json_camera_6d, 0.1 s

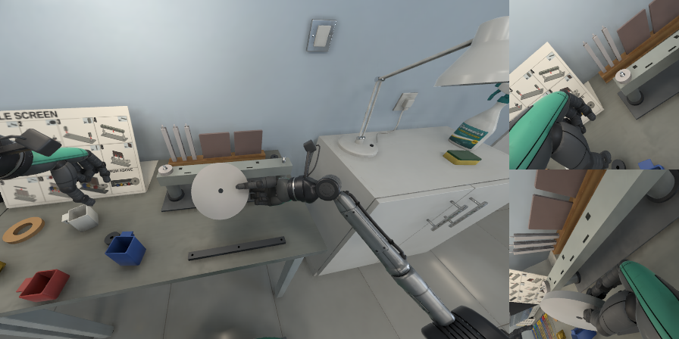R -38 46 466, -100 2 -10, -9 18 98, 6, tips 13 32 124, 24 51 126, 6 53 125, -10 43 56, -22 42 51. L -355 43 384, 4 74 67, 11 67 -74, 33, tips 15 -14 125, 15 -81 125, 6 -43 75, -9 -40 66, -21 -39 59. Base. Head -8 30. Camera 492, 3 -75 -67
{"right": {"position": [-0.038, 0.046, 0.466], "rotation": [-0.036, -0.984, 0.176, -0.091, 0.179, 0.980], "gripper": 0.006, "thumb": [0.013, 0.032, 0.124], "index": [0.024, 0.051, 0.126], "middle": [0.006, 0.053, 0.125], "ring": [-0.010, 0.043, 0.056], "little": [-0.022, 0.042, 0.051]}, "left": {"position": [-0.355, 0.043, 0.384], "rotation": [0.993, -0.107, 0.057, 0.115, 0.666, -0.737], "gripper": 0.033, "thumb": [0.015, -0.014, 0.125], "index": [0.015, -0.081, 0.125], "middle": [0.006, -0.043, 0.075], "ring": [-0.009, -0.040, 0.066], "little": [-0.021, -0.039, 0.059]}, "base": [0.000, 0.000, 0.000], "head": [-0.139, 0.524]}

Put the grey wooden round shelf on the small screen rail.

{"right": {"position": [-0.011, 0.038, 0.460], "rotation": [-0.016, -0.958, 0.287, -0.077, 0.287, 0.955], "gripper": 0.000, "thumb": [0.022, 0.068, 0.107], "index": [0.018, 0.030, 0.116], "middle": [0.005, 0.037, 0.116], "ring": [-0.011, 0.043, 0.055], "little": [-0.021, 0.041, 0.052]}, "left": {"position": [-0.355, 0.043, 0.384], "rotation": [0.993, -0.107, 0.058, 0.115, 0.666, -0.737], "gripper": 0.033, "thumb": [0.016, -0.014, 0.124], "index": [0.015, -0.081, 0.125], "middle": [0.005, -0.043, 0.074], "ring": [-0.009, -0.040, 0.066], "little": [-0.021, -0.039, 0.059]}, "base": [0.000, 0.000, 0.000], "head": [-0.138, 0.524]}
